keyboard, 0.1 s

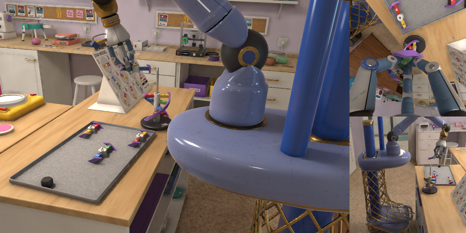R -158 241 1038, 30 95 10, -30 0 95, 6, tips 0 -21 146, 5 3 146, -5 3 146. Base. Camera 1270, 2 38 93, 100 -4 0

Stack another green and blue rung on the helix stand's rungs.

> d12 r4 w14 q6 z12
